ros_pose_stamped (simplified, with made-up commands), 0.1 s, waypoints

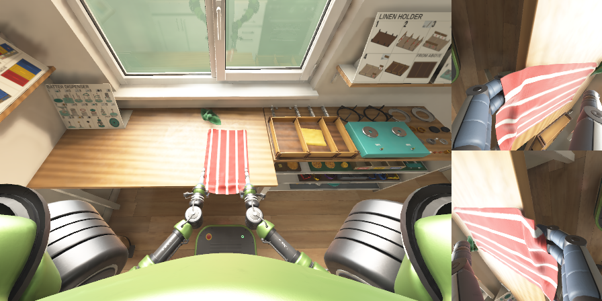R 379 -102 804, 58 11 -81, -82 11 -57, 101, tips 0 -97 132, 12 22 147, -12 21 147. L 383 112 804, 58 -12 -81, 82 9 57, 101, tips 0 97 132, 12 -21 146, -12 -21 147. Base. Head 0 58. Camera 99 0 1636, 53 0 -85, 0 -100 0
right_pose: {position: {x: 0.3795, y: -0.1022, z: 0.8044}, orientation: {x: -0.646, y: 0.698, z: -0.163, w: 0.263}}
right_gripper: {position: 0.1014}
right_thumb: {thumb_x: 0.0000, thumb_y: -0.0972, thumb_z: 0.1321}
right_index: {index_x: 0.0115, index_y: 0.0216, index_z: 0.1469}
right_middle: {middle_x: -0.0115, middle_y: 0.0210, middle_z: 0.1467}
left_pose: {position: {x: 0.3825, y: 0.1123, z: 0.8040}, orientation: {x: 0.654, y: 0.691, z: 0.161, w: 0.264}}
left_gripper: {position: 0.1015}
left_thumb: {thumb_x: 0.0000, thumb_y: 0.0973, thumb_z: 0.1324}
left_index: {index_x: 0.0115, index_y: -0.0213, index_z: 0.1463}
left_middle: {middle_x: -0.0115, middle_y: -0.0213, middle_z: 0.1465}
base: {forward: 0.0000, left: 0.0000, turn_left: 0.000}
head: {pan: -0.001, tilt: 1.013}

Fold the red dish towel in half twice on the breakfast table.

right_pose: {position: {x: 0.3793, y: -0.1022, z: 0.8044}, orientation: {x: -0.644, y: 0.698, z: -0.166, w: 0.265}}
right_gripper: {position: 0.1010}
right_thumb: {thumb_x: 0.0000, thumb_y: -0.0967, thumb_z: 0.1331}
right_index: {index_x: 0.0115, index_y: 0.0214, index_z: 0.1470}
right_middle: {middle_x: -0.0115, middle_y: 0.0209, middle_z: 0.1467}
left_pose: {position: {x: 0.3826, y: 0.1121, z: 0.8040}, orientation: {x: 0.651, y: 0.691, z: 0.164, w: 0.266}}
left_gripper: {position: 0.0980}
left_thumb: {thumb_x: 0.0000, thumb_y: 0.0943, thumb_z: 0.1344}
left_index: {index_x: 0.0115, index_y: -0.0193, index_z: 0.1463}
left_middle: {middle_x: -0.0115, middle_y: -0.0193, middle_z: 0.1465}
base: {forward: -0.0001, left: 0.0001, turn_left: 0.000}
head: {pan: 0.002, tilt: 1.013}
